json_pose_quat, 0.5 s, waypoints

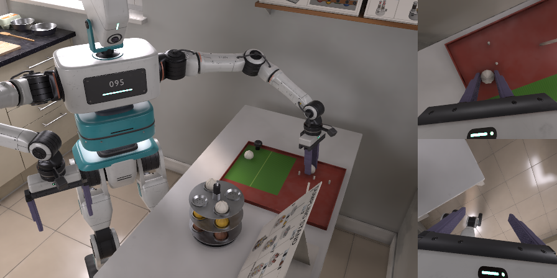R 408 -251 938, 0 0 -100, 1 -100 0, 128. L 400 679 804, 13 5 -99, 39 -92 0, 41. Base. Camera 1292 -236 1758, -74 37 -56, 44 90 2
{"right": {"position": [0.408, -0.251, 0.938], "rotation": [0.000, -1.000, -0.004, 0.001], "gripper": 0.128}, "left": {"position": [0.400, 0.679, 0.804], "rotation": [0.013, -0.977, -0.201, -0.069], "gripper": 0.041}, "base": [0.000, 0.000, 0.000]}

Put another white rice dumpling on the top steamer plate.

{"left": {"position": [0.400, 0.679, 0.805], "gripper": 0.035}}
